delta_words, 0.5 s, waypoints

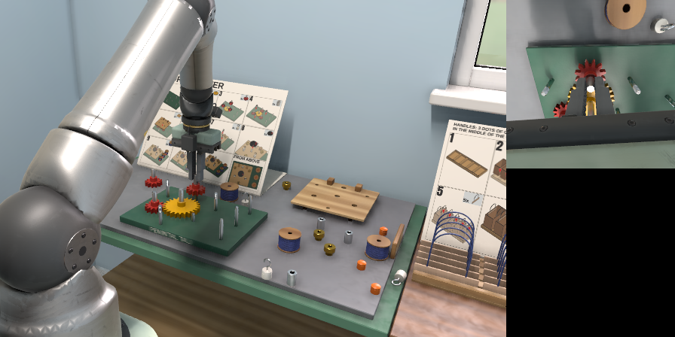R -120 440 1024, 0 100 -1, 92 0 -39, 11. Base. Camera 539, 2 38 93, 100 -5 0

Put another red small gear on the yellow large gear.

R down 21 tipaway 0 close 11 B500500500
